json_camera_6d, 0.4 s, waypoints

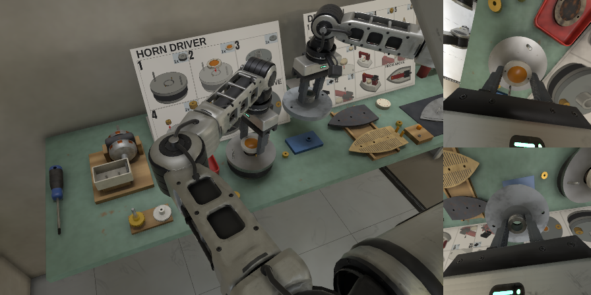R 238 -142 854, 1 67 74, -90 32 -28, 34. L 80 -14 814, 0 68 73, -60 -59 55, 57. Base. Camera 677, -1 -67 -74
{"right": {"position": [0.238, -0.142, 0.854], "rotation": [0.428, 0.666, -0.611, -0.904, 0.321, -0.284], "gripper": 0.034}, "left": {"position": [0.080, -0.014, 0.814], "rotation": [-0.803, 0.441, -0.402, -0.597, -0.588, 0.546], "gripper": 0.057}, "base": [0.000, 0.000, 0.000]}

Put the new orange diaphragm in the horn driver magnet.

{"right": {"position": [0.237, -0.143, 0.852], "rotation": [0.428, 0.667, -0.611, -0.904, 0.320, -0.284], "gripper": 0.024}, "left": {"position": [0.080, -0.008, 0.821], "rotation": [-0.803, 0.443, -0.398, -0.595, -0.592, 0.543], "gripper": 0.051}, "base": [0.000, 0.000, 0.000]}
